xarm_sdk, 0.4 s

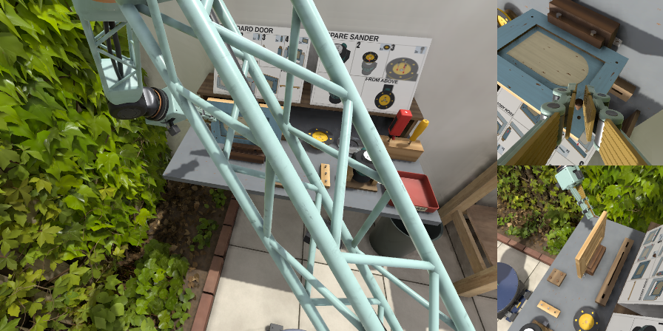R 717 522 1041, 69 -31 -65, -3 89 -46, 11. Camera 56 227 1582, 64 14 -75, 21 -98 0
arm.set_servo_cartesian([716.9, 521.6, 1040.7, -144.7, 37.4, -155.0])
arm.set_gripper_position(55)

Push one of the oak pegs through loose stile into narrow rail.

arm.set_servo_cartesian([727.9, 529.8, 1045.2, -146.7, 39.7, -156.7])
arm.set_gripper_position(0)
